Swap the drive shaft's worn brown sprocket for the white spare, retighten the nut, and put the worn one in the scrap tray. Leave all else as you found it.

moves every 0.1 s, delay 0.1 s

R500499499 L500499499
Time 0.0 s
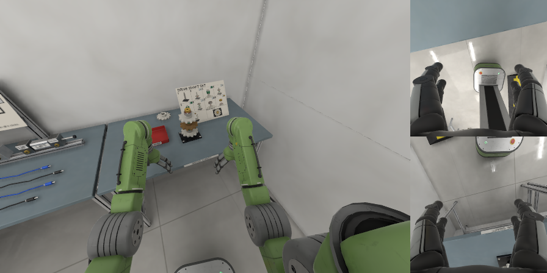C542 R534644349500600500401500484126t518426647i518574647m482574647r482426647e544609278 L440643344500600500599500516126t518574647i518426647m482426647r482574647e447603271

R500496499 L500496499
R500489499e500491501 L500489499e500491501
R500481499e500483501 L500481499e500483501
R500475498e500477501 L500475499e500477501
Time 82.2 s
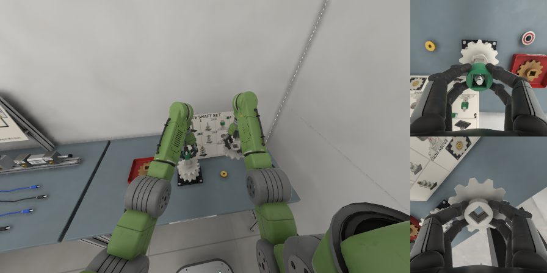C543 R540629369501600500586499449033t519476645i518525645m482524646r482476645e545591295 L478637364500600500401500484023t520519645i518480645m482480645r482523646e463594291

Ri501460479m501462481r501537482 Lt498487495i503522491m503522491r503474489
Ri501460479m501462481r501537482 Lt497484494i503526489m503526489r503470487
Ri501460479m501462481r501537482 L500501498t497484493i503526488m503526488r503470486
Ri501460479m501462481r501537482 L500510498i503526488m503526488r503470486
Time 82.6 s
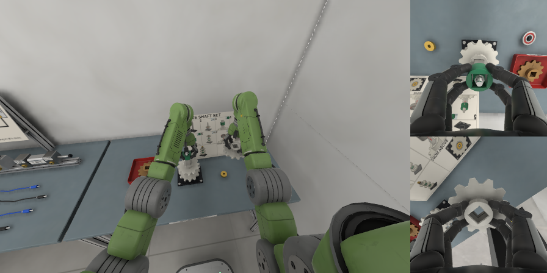C543 R541629369501600500586499449033t519476645i518525645m482524646r482476645e545591295 L478637364500600500401500484023t520519646i518480645m482480645r482523646e463595290

Ri501460479m501462481r501537482 L500521498t497483492i503527487m503528487r503469485
Ri501460479m501462481r501537482 L500527498t497480491i503531485m503531485r503465483
Ri501460479m501462481r501537482 L500525498t497478490i503533483m503534483r503463481
Ri501460479m501462481r501537482 L500518498t497477489i503534482m503535482r503462480
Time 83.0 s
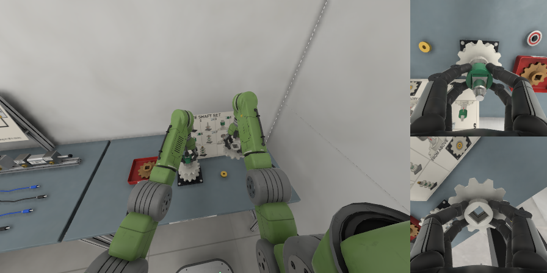C543 R541629369501600500586499449033t519476645i518525645m482524646r482476645e545591295 L478646364500600500401500484023t520520645i518480645m482480645r482522646e463600290

Ri501460479m501462481r501537482 L500511498t498482492i502526488m502527488r502470486
Ri501460479m501462481r501537482 L500506498t499494498i501509497m501510497r501489497
Ri501460479m501462481r501537482 L500503498t500501500i500499500m500499500r500501500
Ri501460479m501462481r501537482 L500500498t499501500i500499500m500499500r500501500
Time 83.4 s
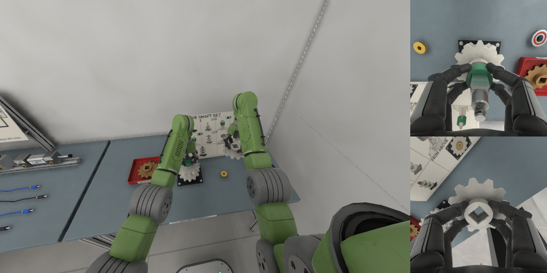C543 R541629369501600500586499449033t519476645i518525645m482524646r482476645e545591295 L478651364500600500401500484025t521520645i518479645m482479645r482523646e463604289

Ri501460479m501462481r501537482 L500498498t499502500i500499500m500499500r500501500
Ri501460479m501462481r501537482 L499497499t499502500i500498500m500499500r500501500
Ri501460479m501462481r501537482 L499494499t499506500i500494500m500495500r500504500
Ri501460479m501462481r501537482 L499481499t499510500i500489500m500490500r500508500
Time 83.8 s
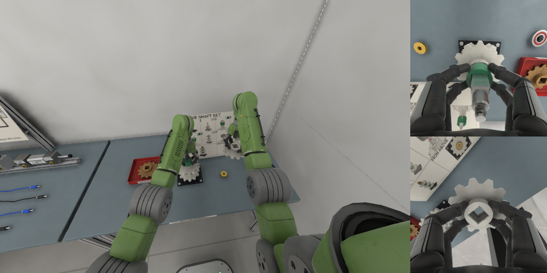C543 R540629369501600500586499449033t519476645i518525645m482524646r482476645e545591295 L478650364500600500401500484031t520524646i518477646m482476646r482527646e463604289

Ri501460479m501462481r501537482 L500467499i500492501m500491501
Ri501460479m501462481r501537482 L500457499t499504501m500495501r500503500
Ri501460479m501462481r501537482 L499457498t499503501i500496501m500497501r500502501
Ri501460479m501462481r501537482 L497460497m500498500r500502500
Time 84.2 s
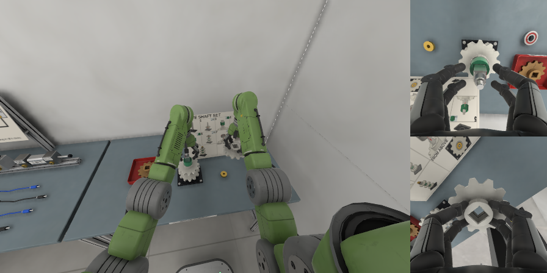C543 R540629369501600500586499449033t519476645i518525645m482524646r482476645e545591295 L478637364500600500401500484049t519533646i518468646m482467647r482533646e463597290

Ri501460479m501462481r501537482 L492467496
Ri501460479m501462481r501537482 L481479492
R496498498i501460479m501462481r501537482 L469491488
R481495497i501460479m501462481r501537482 L457502483
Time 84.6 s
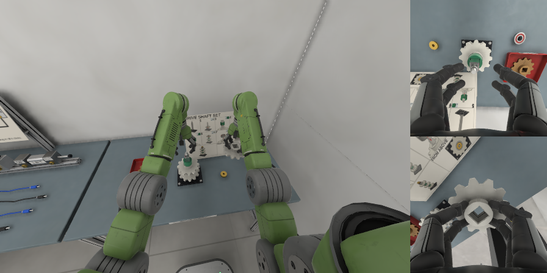C543 R540629369500600500586499449033t519476645i518525645m482524646r482476645e544591295 L473626362500600500401500484053t518535647i518466647m482465647r482535646e461587290

R463492495i501460479m501462481r501537482 L451508480
R451490494i501460479m501462481r501537482 L451519478e479514480
R446490494i501460479m501462481r501537482 L455528478e482518478
R445490494i501460479m501462481r501537482 L462537478
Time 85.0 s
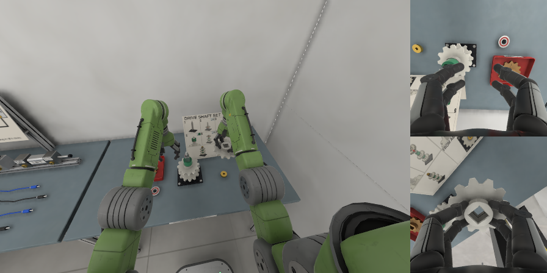C542 R525626368501600500586499449033t519476645i518525645m482524646r482476645e540589296 L455631355500600500401500484053t518535647i518466647m482465647r482535646e453591282

R445490494i501460479m501462481r501537482 L469542480
R446491494i501460479m501462481r501537482 L475547481
R446493494i501460479m501462481r501537482 L478548481
R446494493i501460479m501462481r501537482 L478549480
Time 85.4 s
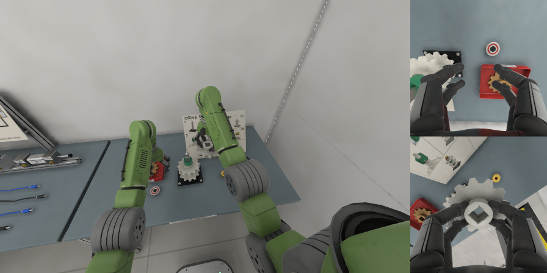C542 R502622366501600499586499449033t519476645i518525645m482524646r482476645e530586298 L442648347500600500401500484053t518535647i518466647m482465647r482535646e448602273

R447494493i501460479m501462481r501537482 L479548481
R454497494i501460479m501462481r501537482e476496506 L481545483e497518491
R465501496i501460479m501462481r501537482 L485539486
R480505497i501460479m501462481r501537482e491501504 L491527491e498516492
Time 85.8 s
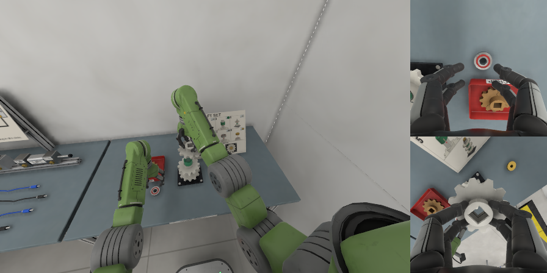C542 R482622364501600499586498449033t519476645i518525645m482524646r482476645e519585301 L434668340500600499401500484053t518535647i518466647m482465647r482535646e446614265

R493507498i501460479m501462481r501537482e496508502 L497516495e499511498
Ri501460479m501462481r501537482 L501505498
hold
R502499499
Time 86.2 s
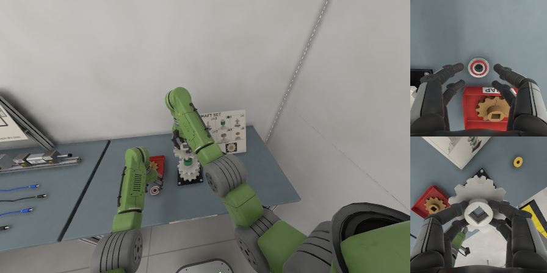C542 R478623364501600500586499449033t519476645i518525645m482524646r482476645e516585301 L432673338500600500401500484053t518535647i518466647m482465647r482535646e445617262

R501500499500500501500
hold
hold
hold
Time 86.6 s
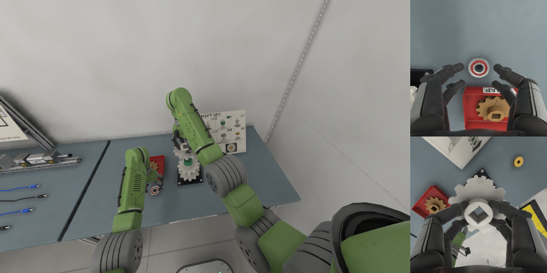C542 R478623364500600500586500449033t519476645i518525645m482524646r482476645e516586301 L432674338500600500401500484053t518535647i518466647m482465647r482535646e446617262

hold
R502498499 L502499500
R503498499
hold
hold
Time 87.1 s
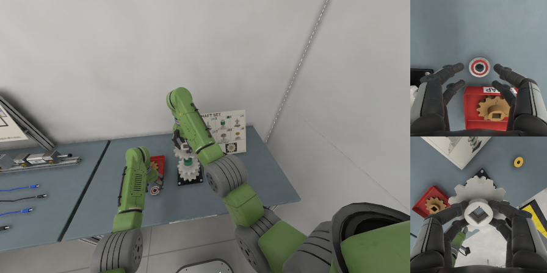C542 R478623364500600500586500449033t519476645i518525645m482524646r482476645e516585301 L432673339500600500401500484053t518535647i518466647m482465647r482535646e446617263

L501499499
hold
R501505499 L501506498
R501516499e501510499 L500517498e500502501
R501523498 L500523498
R501520499501499500500 L500520499
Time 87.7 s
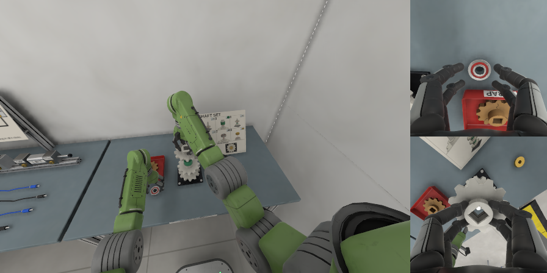C542 R478628364500600500586500449033t519476645i518525645m482524646r482476645e516588301 L432679339500600500401500484053t518535647i518466647m482465647r482535646e446618263

R501516499 L501514499
R501511499 L501508499
R501507498 L501505498t500494500i500506500m500506500r500495500
R502503498 L500503498t500489500i500511500m500511500r500489500
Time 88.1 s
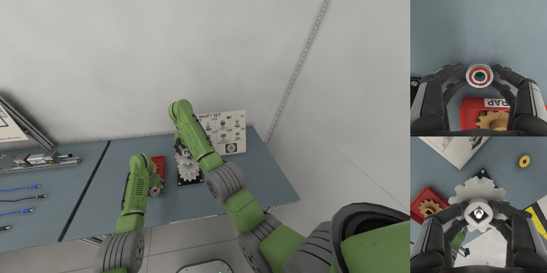C542 R478635364500600500586500450033t519476645i518525645m482524646r482476645e517594300 L432685339500600500401500484053t518534647i518466647m482466647r482535646e446620262

Lt500488500i500512500m500512500r500488500
Lt500494500i500506500m500505500r500490500
L501500499t500502500i500501500m500500499r500499500
Lt500488496i500517494m500517495r500485495
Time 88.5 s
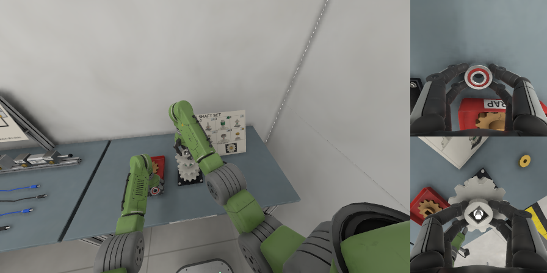C542 R479635364500600500586500450033t519476645i518525645m482524646r482476645e517595300 L432685339500600500401500484035t518525647i518474647m482474647r482525647e446621262

Lt500477491i500532487m500532487r500471488
Lt500470486i500540479m500540480r500461480
Lt500472487i500539480m500538481r500462481
R501503499 Lt500473488i500537482m500536482r500464483
R501510499 Lt500474489m500536483
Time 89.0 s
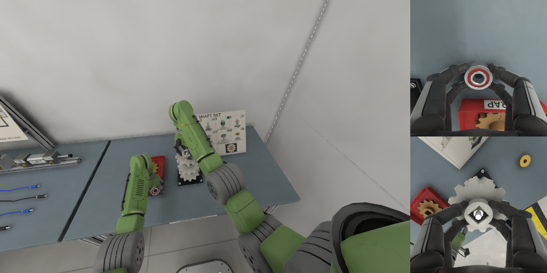C542 R479635364500600500586500450033t519476645i518525645m482524646r482476645e517595300 L432685338500600500401500484031t519523646i518476646m482477646r482524646e446621262

R501514499 Lr500465484
R501511499
R502507499t500515495i501478492m501479493r501520493 Li500536483m500535483
Rt500499500i500499500m500499500r500501500
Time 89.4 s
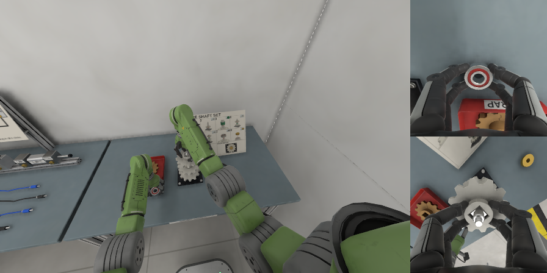C542 R478640364500600500586500450033t519476645i518525645m482524646r482476645e517598300 L432685338500600500401500484031t519523646i518476646m482477646r482524646e446621262

R501501499i500501500m500501500r500499500
R501499499t499499500i500501500m500501500r500499500 Lt499475489r500466484
R501498499t500499500i500501500m500501500r500499500 Lm500535484
R501497498t500498500i500502500m500502500r500499500
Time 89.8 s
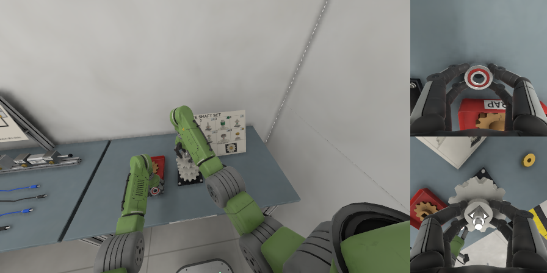C542 R479641364500600500586500450039t519473646i518527646m482527646r482473646e517599300 L432685338500600500401500484031t519523646i518476646m482477646r482524646e446621262

R501488498t500494500i500506500m500507500r500494500
R501474499t500493500i500506500m500508500r500492500
R503464499t500500501i500500501m500500501r500499501 L501489499e500502502
R505464499t500507500i500491499m500490499r500509499e500482503 L501470500e499496502
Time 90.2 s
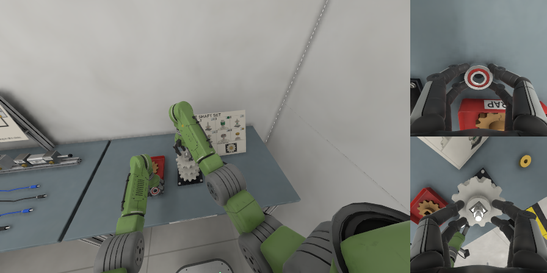C542 R479634364500600500586500450050t519467646i518533646m482533646r482467646e517595300 L432685338500600500401500484031t519523646i518476646m482477646r482524646e446621262

R514474498499499500500t500501500i500499500m500499500r500501500e499494504 L505452503e500485506
R526485499499497500500t500503499i500495499m500495499r500504499 L511444507
R540497500500496500500t500500501i500502501m500502501r500498501 L517444512
R551506500500495500500 L522445516
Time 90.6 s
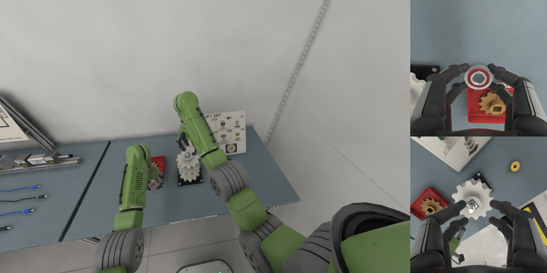C542 R486626364500600500588500452040t519471646i518527646m482527646r482472646e519592301 L435668340500600500401500484031t519523646i518476646m482477646r482524646e446617264

R554515500500494500500 L525445518
R552524500499494499500m500501500 L525446519
R545533500499494499500 L525448519
R538540500500494499500 L526449519
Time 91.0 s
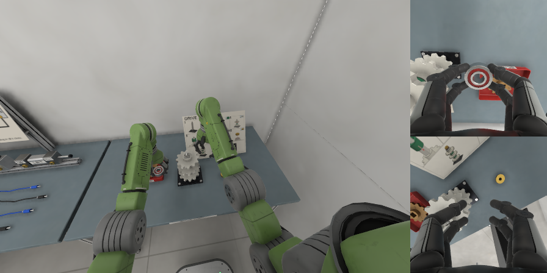C542 R506633364500600500591500459042t519471647i518529647m482529647r482471647e530596296 L444646348499600500401499484031t519523646i518476646m482477646r482524646e448605272

R533545499500494499500 L530454518
R529548499500495500500 L536460519
R528550499500495500500 L544470519501500499500
R528549499500494500500 L551482519e521484523
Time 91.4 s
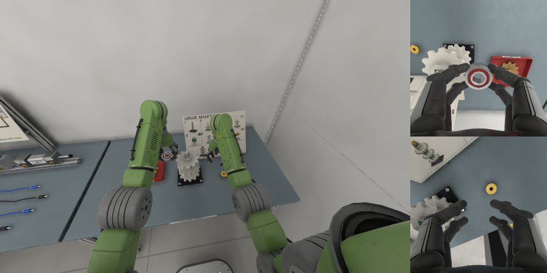C542 R520653365500600500594500467042t519471647i518529647m482529647r482471647e537610293 L458628356499600500401499484031t519523646i518476646m482477646r482524646e453591282

R526546499500494500500 L549493517
R521541499501495500500 L541500514
R514531499 L528503509
R507519498 L514506503
